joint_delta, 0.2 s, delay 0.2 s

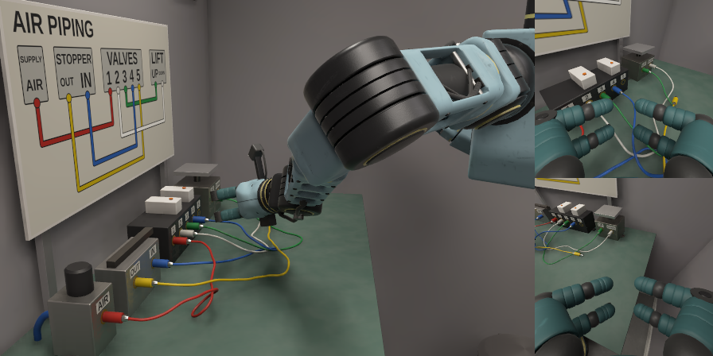R joints 26 33 -5 103 71 -78 57, 570 -190 173, 49 66 -57, 80 -60 0, 22, tips 19 -19 109, 19 19 109, -19 19 109, -19 -19 109. L joints 55 94 -93 134 144 29 22, 477 282 111, 91 -26 -34, -27 -96 0, 22, tips 19 19 109, 19 -19 109, -19 -19 109, -19 19 110. Torso joints 705. Base. Camera -128 888 380, 63 -73 -25, -76 -65 0

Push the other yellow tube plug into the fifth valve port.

R500500500500501500500499t500500500i500500500m500500500r500499500 L483340546387311348613501t500500499i500500500m500499499r500501499
